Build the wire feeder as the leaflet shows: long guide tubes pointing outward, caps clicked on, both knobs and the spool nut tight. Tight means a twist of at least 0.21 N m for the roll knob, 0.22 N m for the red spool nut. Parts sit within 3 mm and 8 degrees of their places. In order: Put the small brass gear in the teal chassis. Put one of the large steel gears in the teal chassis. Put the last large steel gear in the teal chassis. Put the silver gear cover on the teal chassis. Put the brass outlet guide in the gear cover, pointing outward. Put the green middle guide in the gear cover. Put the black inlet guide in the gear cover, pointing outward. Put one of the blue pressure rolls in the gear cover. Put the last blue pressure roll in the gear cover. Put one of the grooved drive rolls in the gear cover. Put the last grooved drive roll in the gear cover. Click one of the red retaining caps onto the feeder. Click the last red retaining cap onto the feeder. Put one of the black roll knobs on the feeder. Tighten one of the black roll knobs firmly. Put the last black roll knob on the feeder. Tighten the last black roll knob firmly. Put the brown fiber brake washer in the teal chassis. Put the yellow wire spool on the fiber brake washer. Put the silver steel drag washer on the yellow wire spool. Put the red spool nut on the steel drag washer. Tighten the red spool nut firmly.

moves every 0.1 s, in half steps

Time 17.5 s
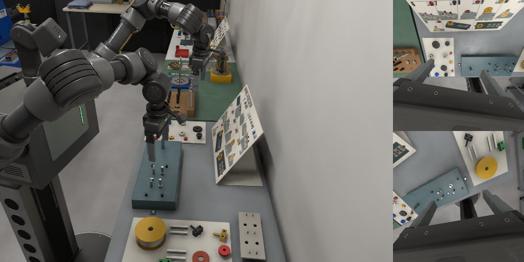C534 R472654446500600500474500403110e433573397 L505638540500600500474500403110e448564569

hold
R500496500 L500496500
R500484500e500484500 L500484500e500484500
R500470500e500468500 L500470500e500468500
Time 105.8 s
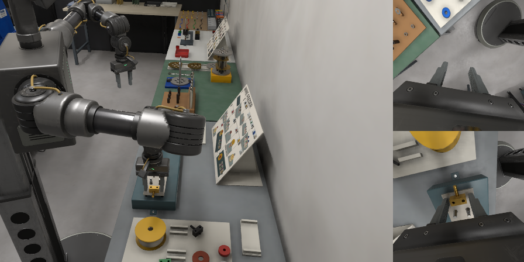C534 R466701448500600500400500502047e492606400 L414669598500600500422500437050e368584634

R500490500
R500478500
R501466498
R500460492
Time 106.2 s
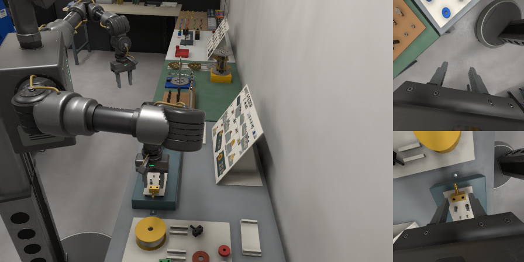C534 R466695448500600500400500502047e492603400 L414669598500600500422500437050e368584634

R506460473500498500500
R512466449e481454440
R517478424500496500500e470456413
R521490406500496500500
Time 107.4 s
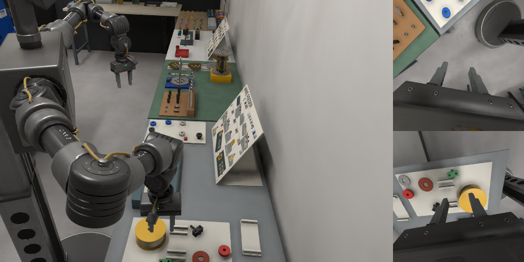C534 R478690396500600501400500493048e457599344 L413669598500600500422500437050e368585634

R518538430
R512554455498498499500
R507558479
R504552495
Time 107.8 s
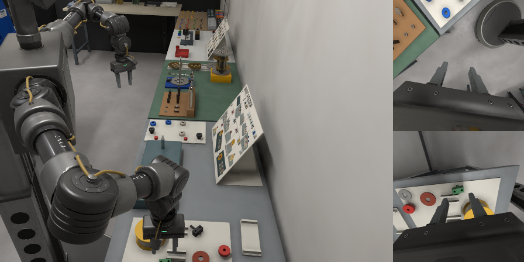C534 R481701385499600500400500491048e452604339 L414669598500600500422500437050e368585634

R500544500
R500536500
R500528500
R500522500
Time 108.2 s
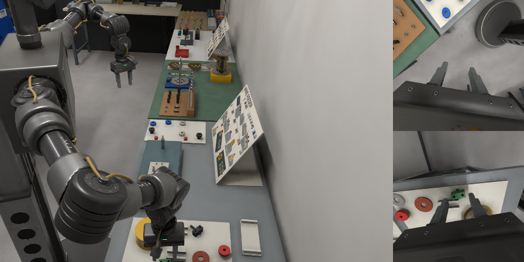C534 R481709385500600500400500492048e454606341 L414669598500600500422500437050e368584634

R500512500e498510499
hold
hold
hold
hold
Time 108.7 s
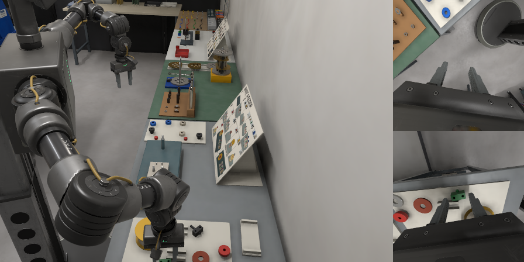C534 R481710385500600500400500492048e454608341 L414669598500600500422500437050e368585633

R499504502
R499508502
R500512500
R500514500
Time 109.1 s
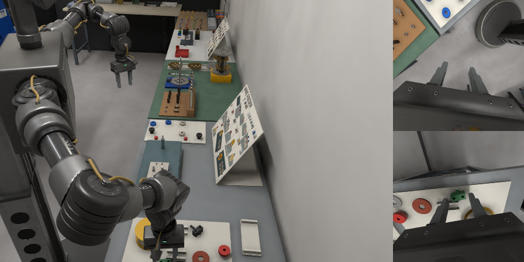C534 R481711385500600500400500492048e455608342 L414669598500600500422500437050e368585633

R500516500
R500514500
R500510500
R500508500
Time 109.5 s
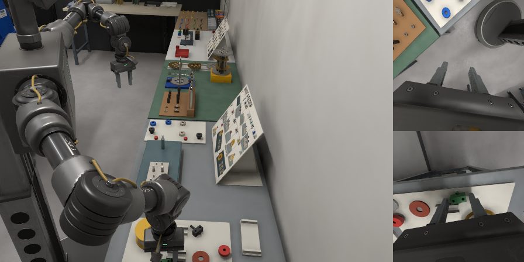C534 R481714385500600500400500491048e456609342 L414669598500600500422500437050e368585634

hold
R500502500
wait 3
R500500500500500500494
hold
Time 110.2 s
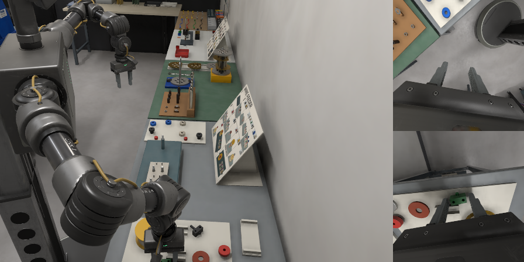C534 R481715385500600500400500492048e456609343 L414669598500600500422500437050e368585634

hold
hold
R500498500500500500494
hold
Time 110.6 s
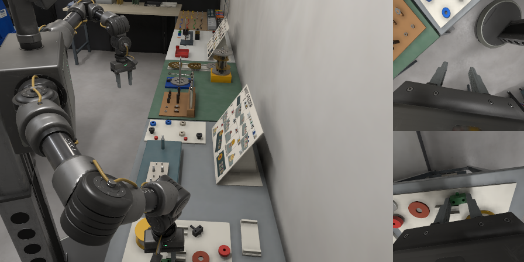C534 R481715385500600500400500492036e456609343 L414669598500600500422500437050e368585634

R500500500500500500494
hold
hold
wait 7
R500488500
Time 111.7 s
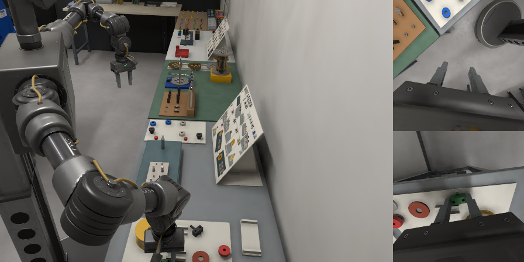C534 R481715385500600500400500491035e456609343 L414669598500600500422500437050e368585634

R500476500
R500464500
R498454499
R500438500
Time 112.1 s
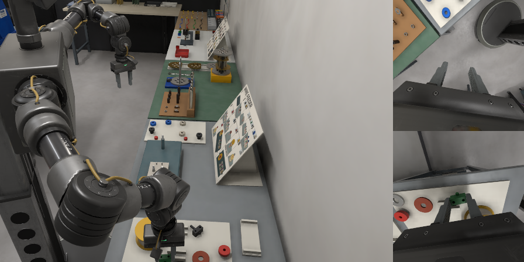C534 R481708385500600500400500491035e453607341 L414669598500600500422500437050e368585633

R499424502
R498414514
R494414532
R488434557499502502500
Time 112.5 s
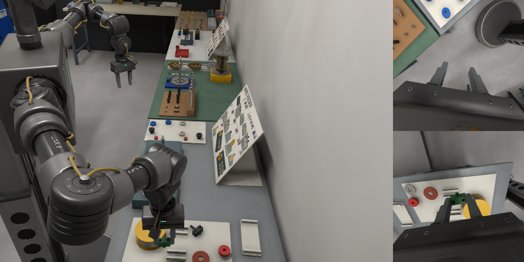C534 R480690388501600501400501492035e451603339 L413669598500600500422500437050e368585633

R485462583499504502500e561470546
R484484600e581462569
R483496602500502500500
R483500602500504500500e583472591
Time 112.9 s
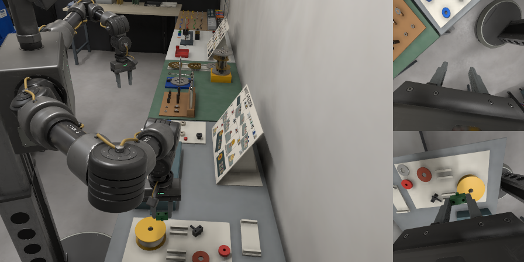C534 R477685408500600500400500494035e466596352 L414669598500600500422500437050e368585633

R482502599
R482498599502504501500
R479498600502504501500
R481500601500504500500e558486617
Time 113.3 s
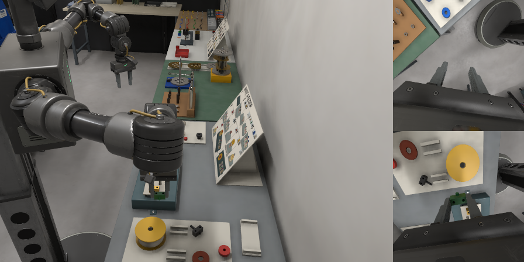C534 R473685429500600500400500497035e482593374 L414669598500600500422500437050e368585633

R484500600500504500500
R484500598
R483500595502502501500
R485502583502504501500
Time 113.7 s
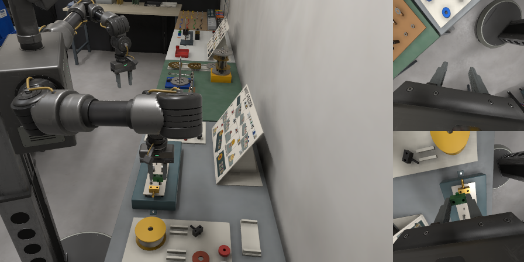C534 R470685450500600500400500499035e491592399 L414669598500600500422500437050e368585633

R486502573e511496587
R487506563500502500500
R490510553
R492520539
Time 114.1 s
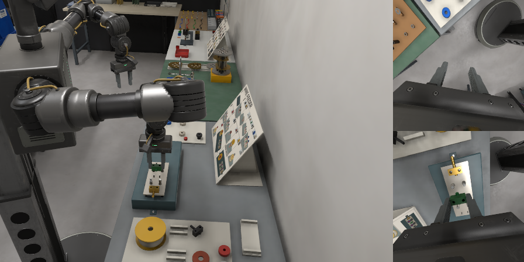C534 R467687464500600500400500501035e493592416 L414669598500600500422500437050e368585633

R494526525
R498528512
R499526502
R501522498
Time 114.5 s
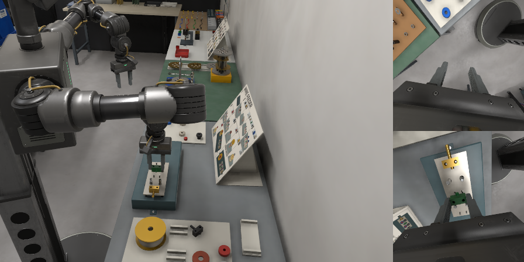C534 R466692468500600500400500501035e493597421 L414669598500600500422500437050e368585633

R501518498
R500514500
R500512500
R499506497500502500500
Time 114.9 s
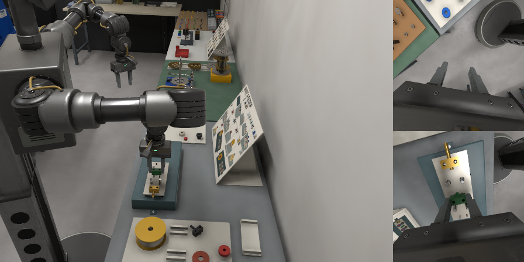C534 R466696468500600500400500501035e494600421 L414669598500600500422500437050e367585633

hold
hold
hold
hold
R502502501
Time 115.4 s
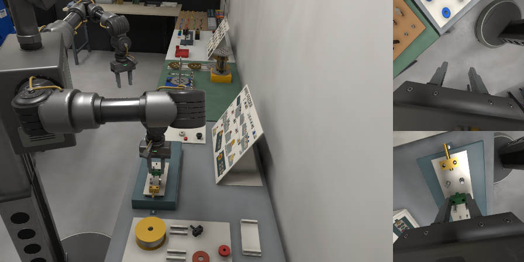C534 R466696467500600500400500502035e494600421 L414669598500600500422500437050e367585633

R502504501
R500508500
R498510499
R498512499
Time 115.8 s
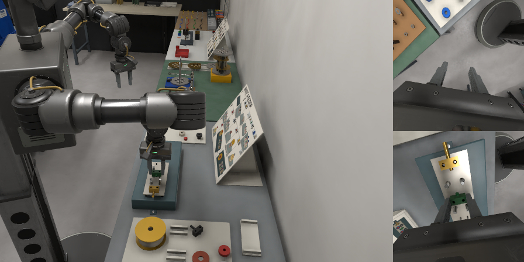C534 R466698467500600500400500502035e494602421 L414669598500600500422500437050e367585633

R500512500
R500510500
R500508500
hold
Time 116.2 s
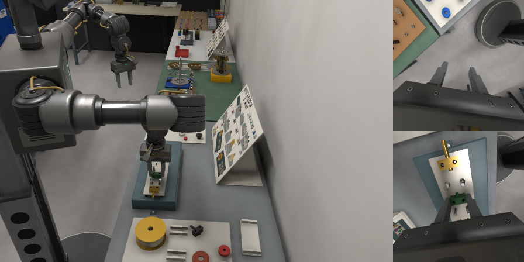C534 R466700467500600500400500502035e494604421 L414669598500600500422500437050e367585633

R500502500
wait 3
R500500500500500500514
R500500500500500500512
hold
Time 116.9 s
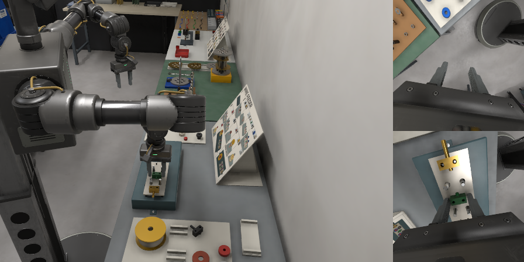C534 R466700467500600500400500502047e494604421 L414669598500600500422500437050e368585633

hold
hold
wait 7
R500488500
R500476500
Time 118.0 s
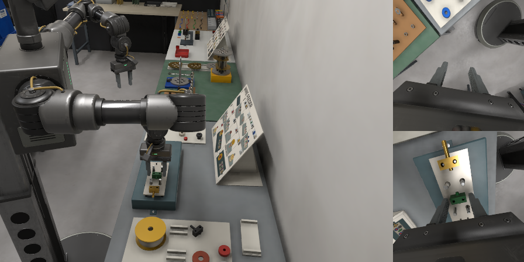C534 R467698468500600500400500502047e494603421 L414669598500600500422500437050e367585633

R500466500
R502460494500498500500
R515456478500490500500e497456468
R531460460500482500500
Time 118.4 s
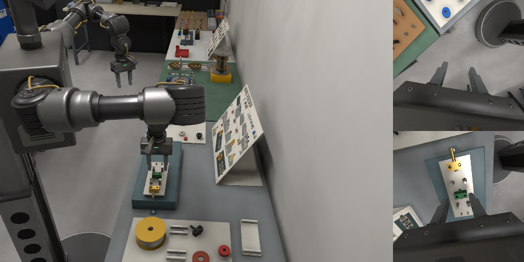C534 R469690465500600500400500497047e493596418 L413669598500600500422500437050e368585633

R546474439500474500500
R557490424500468500500
R561498418500464500500
R561500418500464500500
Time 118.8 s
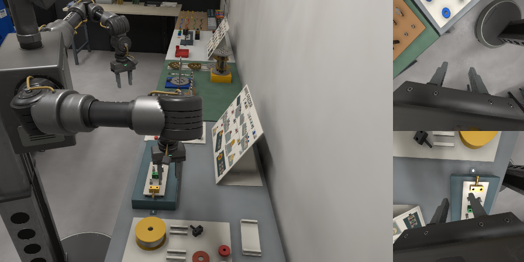C534 R479688451500600500403500476047e491593397 L414669598500600500422500437050e368585634

R560500420500464500500e473494412
R560500420500462500500
R561498418498462499500
R561500418498464499500
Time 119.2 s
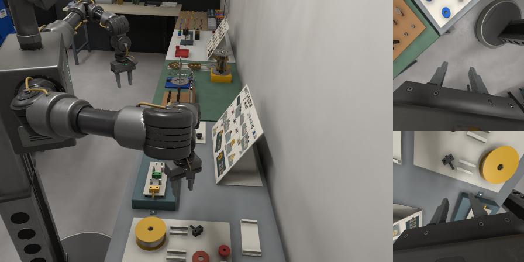C534 R494687431500600500414500448047e484593379 L413669598500600500422500437050e367585633

R563508419500464500500
R559520424500466500500
R545544443500474500500
R528566465499482497500e500530494
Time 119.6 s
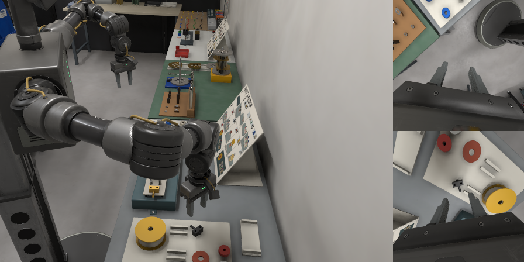C534 R504692418499600501427500432047e480596370 L414669598500600500422500437050e367585633

R514570481499490497500
R504564495
R500552500
R498542499
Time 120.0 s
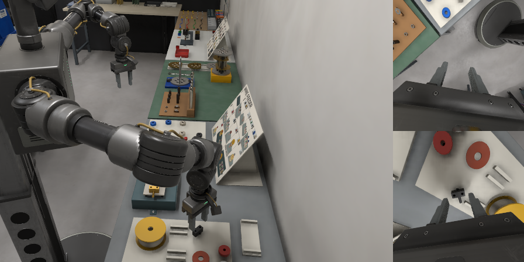C534 R506707416500600500430500429047e481603371 L414669598500600500422500437050e367585633

R500532500
R499528502
R499522502
R497518501
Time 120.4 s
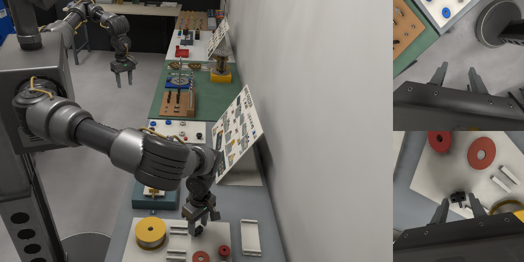C534 R506713416500600500430500429047e482607372 L414669598500600500422500437050e367585633

R500514500
R500510500
hold
hold
R500500500
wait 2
R500500500500500500494
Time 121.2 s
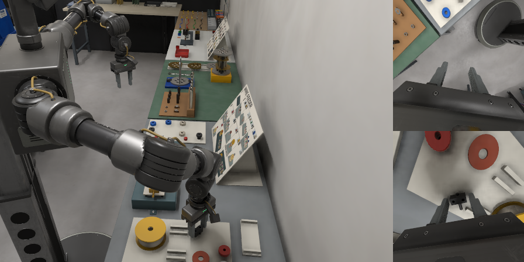C534 R506715416500600500430500429047e482608373 L414669598500600500422500437050e367585633

hold
hold
R500500500500500500494
hold
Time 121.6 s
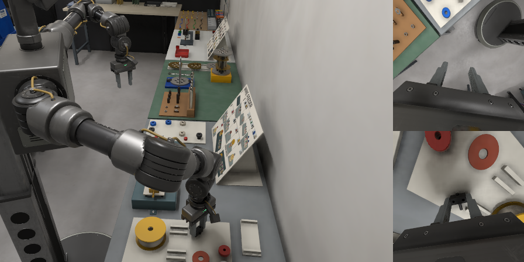C534 R506715416500600500430500429036e482608373 L414669598500600500422500437050e367585633

R500500500500500500494
hold
hold
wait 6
R500488500
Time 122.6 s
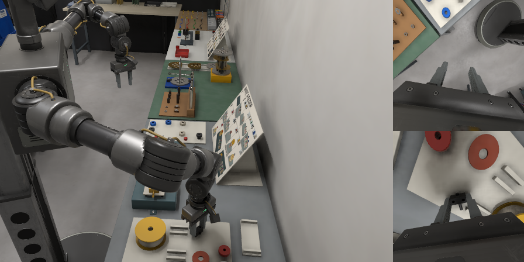C534 R506715416500600500430500429035e482608373 L414669598500600500422500437050e367585633

R500476500
R500466500
R497458501
R497440501
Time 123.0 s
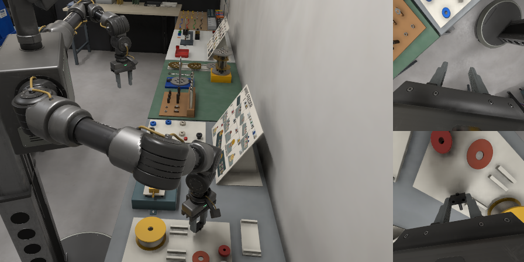C534 R506708416500600500430500429035e481604371 L414669598500600500422500437050e367585633

R497426501e492452491
R493416508499504502500
R487414523499508502500
R472430548500516500500
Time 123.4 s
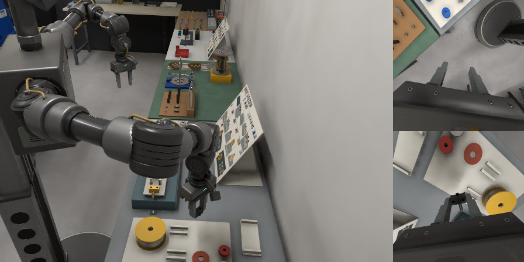C534 R504691418500600500428500431035e479594369 L414669598500600500422500437050e367585633

R463456570500522500500
R457482583499526502500
R454496588499528502500
R452500588500528500500
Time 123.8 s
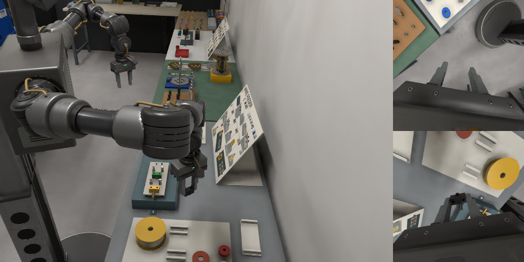C534 R496685435500600500416500446035e485591381 L414669598500600500422500437050e367585633

R452500588502528501500e529494580
R450500587502530501500
R449500591500530500500
R449502589500528500500
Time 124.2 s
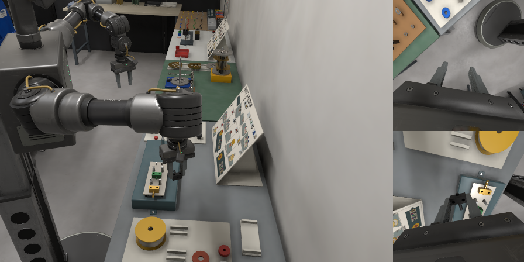C534 R486685451500600500407500462035e491591399 L414669598500600500422500437050e368584634

R453498590502528501500
R455500584502528501500
R457500579500528500500e502500593
R459502571500524500500
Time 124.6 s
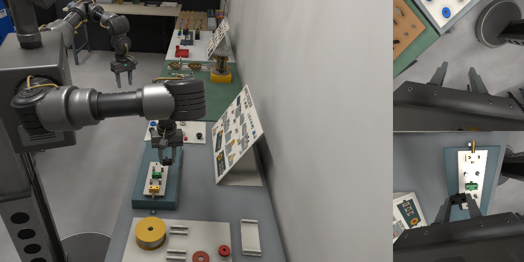C534 R475685472500600500401500485035e493592420 L414669598500600500422500437050e368584634

R463502564500520500500
R469506553500518500500
R474512542502514501500
R482518532502510501500
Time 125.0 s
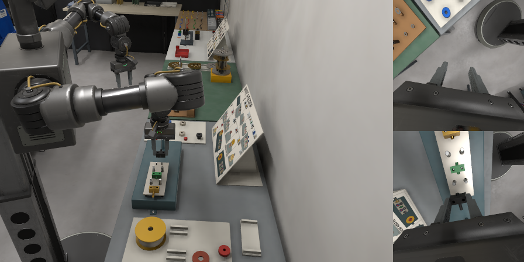C534 R468687484500600500400500498035e492594434 L413669598500600500422500437050e368585633

R487524521500508500500
R493528510
R497526503
R500522500
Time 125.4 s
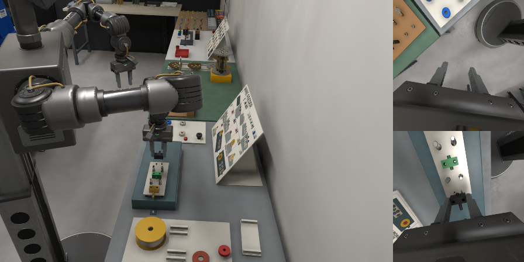C534 R467691487500600500400500502035e492598438 L414669598500600500422500437050e368585634

R501518498
R501514498
R500510500
hold
